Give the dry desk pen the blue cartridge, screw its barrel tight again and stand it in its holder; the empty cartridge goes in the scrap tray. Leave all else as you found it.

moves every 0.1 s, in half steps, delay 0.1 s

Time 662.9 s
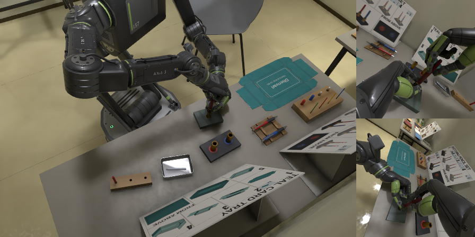C557 R537691397500600500599500513004t514537624i524555625m506557625r490540559l479539553e447623360 L538708398444531424420500559000t515464624i516443625m507456566r490459559l479460553e525716520

Ri498492497r500501498
hold
R499496502t502516495r500501499l500501499
hold
Rt502516494i497491497m499492496r499501499
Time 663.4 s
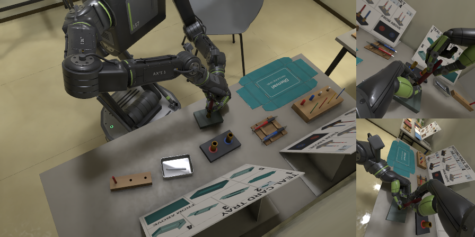C557 R536690397500600500599500513004t515537624i524555625m506557625r490542557l479541551e446623360 L538708398444531424420500559000t515464624i516443625m507456566r490459558l479459553e525716520

Rr499501499l500501500
Rt502516494
hold
R501496502
hold
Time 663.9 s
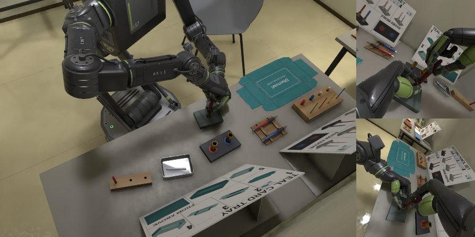C557 R536690397500600500599500513003t515537624i524555626m506557625r490543556l478542551e446623360 L538708398444531424420500559000t515464624i516443625m507456566r490459558l479459553e525716520

hold
hold
Lt501491497i502510497
Lt501486495i502514495m500500499r500499499l500499499
Li502515494m500499498r500499498
